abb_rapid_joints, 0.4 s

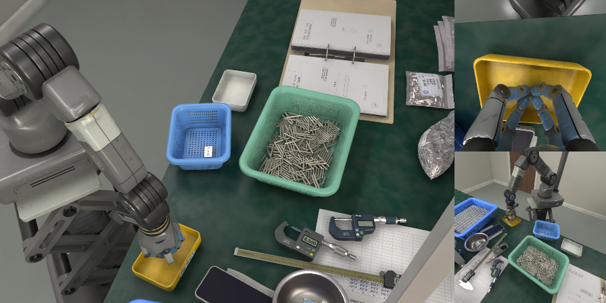R joints 68 47 105 0 28 -65, 166 -353 25, 0 0 -100, 100 -5 0, 7, tips 0 -10 122, 10 0 122, 0 10 122, -10 0 122. Torso joints 205. Camera 149 -791 863, 24 58 -78, 88 -47 -7
MoveAbsJ [67.6,47.2,104.8,0.1,27.8,-64.6], vmax, fine, tool0;
g_MoveTo 7.2;
Set_thumb [0.0,-10.5,122.1];
Set_index [10.2,0.0,121.9];
Set_middle [0.0,10.1,122.0];
Set_ring [-10.3,0.0,122.0];
Set_torso [205.0];

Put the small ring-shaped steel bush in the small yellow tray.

MoveAbsJ [67.6,48.7,104.7,0.0,26.3,-64.6], vmax, fine, tool0;
g_MoveTo 0.0;
Set_thumb [0.0,-8.3,121.2];
Set_index [6.7,0.0,120.3];
Set_middle [0.0,6.9,120.4];
Set_ring [-6.9,0.0,120.3];
